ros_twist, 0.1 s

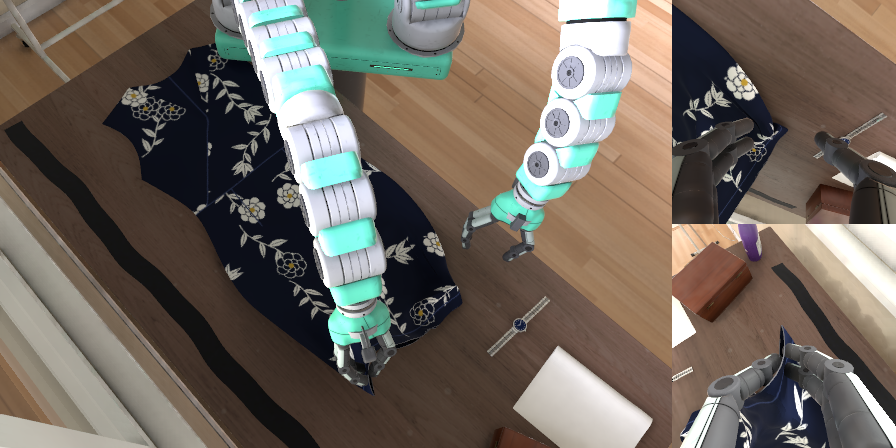R 892 139 961, 47 19 -86, 36 -93 -2, 0, tips 0 -10 146, 12 7 147, -12 5 146. L 611 360 871, 27 -22 -94, 23 96 -16, 67, tips 0 42 145, 12 -41 146, -12 -41 147. Camera 1065 95 1878, -42 -3 -91, -11 99 2

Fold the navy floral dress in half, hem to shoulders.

right_twist: {linear: {x: 0.013, y: 0.006, z: 0.141}, angular: {x: 0.05, y: -0.13, z: 0.00}}
right_gripper: {position: 0.000}
right_thumb: {thumb_x: 0.000, thumb_y: 0.000, thumb_z: 0.000}
right_index: {index_x: 0.000, index_y: 0.000, index_z: 0.000}
right_middle: {middle_x: 0.000, middle_y: 0.000, middle_z: 0.000}
left_twist: {linear: {x: 0.090, y: -0.037, z: 0.004}, angular: {x: 0.74, y: 0.10, z: -1.17}}
left_gripper: {position: 0.067}
left_thumb: {thumb_x: 0.000, thumb_y: 0.000, thumb_z: 0.000}
left_index: {index_x: 0.000, index_y: 0.000, index_z: 0.000}
left_middle: {middle_x: 0.000, middle_y: 0.000, middle_z: 0.000}
